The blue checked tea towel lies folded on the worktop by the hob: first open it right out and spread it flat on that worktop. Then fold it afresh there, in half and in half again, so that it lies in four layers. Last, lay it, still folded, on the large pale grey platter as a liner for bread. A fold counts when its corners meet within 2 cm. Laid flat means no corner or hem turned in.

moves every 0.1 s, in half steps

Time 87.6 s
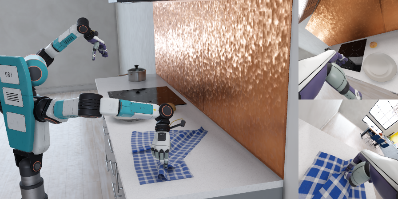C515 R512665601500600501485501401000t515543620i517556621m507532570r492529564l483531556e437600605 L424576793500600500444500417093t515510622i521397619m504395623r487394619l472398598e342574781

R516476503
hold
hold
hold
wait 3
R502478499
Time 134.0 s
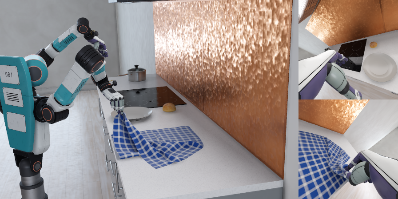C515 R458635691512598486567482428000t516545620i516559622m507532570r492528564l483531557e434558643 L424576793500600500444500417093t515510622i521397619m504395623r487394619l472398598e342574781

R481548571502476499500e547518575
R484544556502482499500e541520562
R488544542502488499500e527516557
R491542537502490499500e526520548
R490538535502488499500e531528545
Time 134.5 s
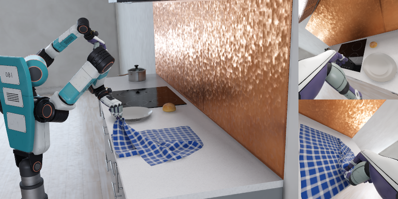C515 R454648707515598488578480440000t516545620i516559622m507532570r492528564l483531557e444562661 L424576793500600500444500417093t515510622i521397619m504395623r487394619l472398598e342574781

R492538532502488499500e526524546
R492536528500490500500e522522543
R494522519e515518527
hold
hold
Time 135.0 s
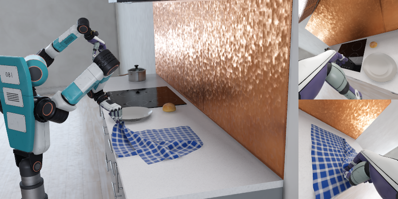C515 R453655712516598488581480445000t516545620i516559622m507532570r492528564l483531557e449567670 L424576793500600500444500417093t515510622i521397619m504395623r487394619l472398598e342574781

hold
hold
R500500500
hold
R499514504500498500500e512514511
R499538517500496500500e527536531
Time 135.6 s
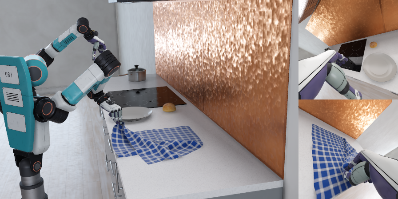C515 R453657713516598489582480446000t516545620i516559622m507532570r492528564l483531557e450568671 L424576793500600500444500417093t515510622i521397619m504395623r487394619l472398598e342574781

R499552523500496500500e524538547
R498554520e519536546
R496548514501498497500e524542534
R499544509e523544526
R499532504
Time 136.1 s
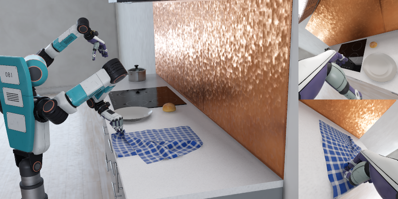C515 R453671717517598489582479447000t516545620i516559622m507532570r492528564l483531557e456579682 L424576793500600500444500417093t515510622i521397619m504395623r487394619l472398598e342574781

R501514502
hold
hold
hold
hold
hold
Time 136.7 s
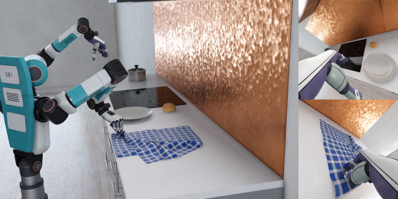C515 R453672718517598489582479447000t516545620i516559622m507532570r492528564l483531557e457580683 L424576793500600500444500417093t515510622i521397619m504395623r487394619l472398598e342574781

R504500499
R510500497
R508498498
R502498499
hold
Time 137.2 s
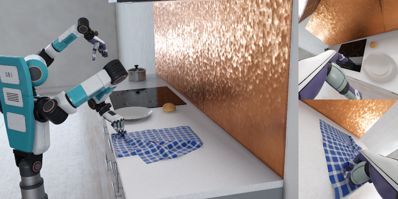C515 R454672717517598489582479447000t516545620i516559622m507532570r492528564l483531557e457580682 L424576793500600500444500417093t515510622i521397619m504395623r487394619l472398598e342574781

hold
R503498497l500500501
R507498496t502518491i504477491m500501503r500501502l500500502
R506498494t500501498i501492498m500502507r500501506l500500505
R506498494t499493502i500499500m500501512r499502512l500500510
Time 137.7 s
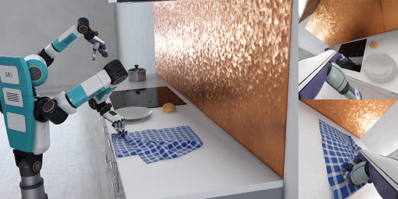C515 R456671716517598489582480447000t516543620i517558621m507534575r492529569l482530560e457580680 L424576793500600500444500417093t515510622i521397619m504395623r487394619l472398598e342574781

R507496496t499488502i499505501m500503512r499502510l500502511
R509496495t499492502i500503501
R508498493t499494501i499504501m500502505r500501503
R506498494t500495500i499505501l500501502
R507498496t500492500i499508501
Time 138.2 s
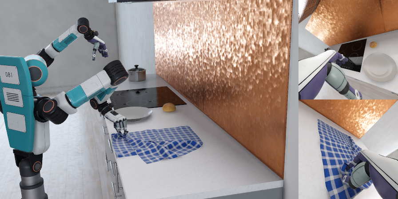C515 R458671715517598489582480447003t515532622i516563622m507536586r491531578l482532570e458581677 L424576793500600500444500417093t515510622i521397619m504395623r487394619l472398598e342574781

R507494496t500490500i499510501
R503482497t500490500i500510500
R499466498
R499452498
R500442500
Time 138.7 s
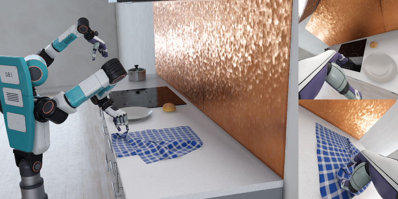C515 R459663715517598489582480447021t515520622i515576623m507536586r491531578l482532570e456577672 L424576793500600500444500417093t515510622i521397619m504395623r487394619l472398598e342574781

R500434500
R500434500e487480466
R499460498
R499488498
R500498500
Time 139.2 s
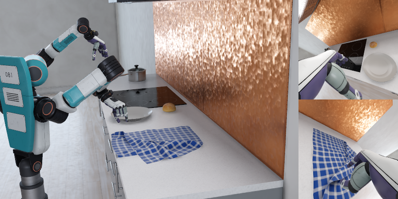C515 R459652714517598489582480447021t515520622i515576623m507536586r491531578l482532570e454573665 L424576793500600500444500417093t515510622i521397619m504395623r487394619l472398598e342574781

hold
hold
hold
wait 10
R501498497499500503500
R503496497497498503500
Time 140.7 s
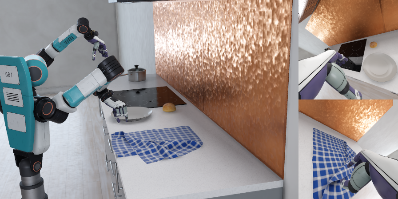C515 R459652714516598488583480447021t515520622i515576623m507536586r491531578l482532570e454573665 L424576793500600500444500417093t515510622i521397619m504395623r487394619l472398598e342574781

R506494494495498504500e495492491
R509492489493498504500e492488488
R514488485492498507500e489486480
R517484482490496509500e488484475
R518482477489494512500e484484471
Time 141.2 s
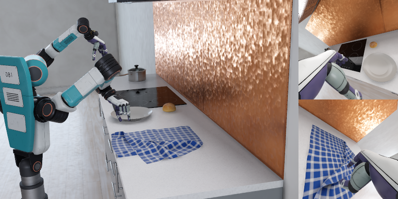C515 R462649711511598482585482451021t515520622i515576623m507536586r491531578l482532570e451570661 L424576793500600500444500417093t515510622i521397619m504395623r487394619l472398598e342574781

R520480472488494514500e483482466
R524478469488494516500e481482462
R525476467489492518500e478484457
R525474460490490522500e474484454
R526470456491488524500e473486448
